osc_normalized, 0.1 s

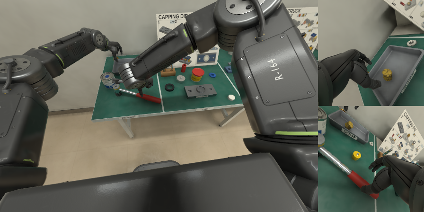R 496 19 79, 0 0 -100, 93 -37 0, 51, tips 13 8 105, 20 71 105, 5 71 106, -8 34 56, -17 32 50. L 760 152 109, 16 -6 -99, -92 36 -17, 36, tips 12 -6 104, 13 -72 106, 6 -36 62, -8 -34 55, -18 -33 50. Base. Camera 124 -8 491, 54 -7 -84, -13 -99 0

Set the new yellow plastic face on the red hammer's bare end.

[0.017, 0.005, 0.001, 0.000, 0.000, 0.057, -0.27, 0.000, 0.000, 0.000, 0.000, 0.000, 0.000, 0.000, 0.000, 0.000, 0.000, 0.000, 0.000, 0.000, 0.000, 0.000, -0.029, 0.008, 0.054, -0.061, 0.071, 0.055, 0.12, 0.000, 0.000, 0.000, 0.000, 0.000, 0.000, 0.000, 0.000, 0.000, 0.000, 0.000, 0.000, 0.000, 0.000, 0.000, 0.000, 0.000, 0.000]
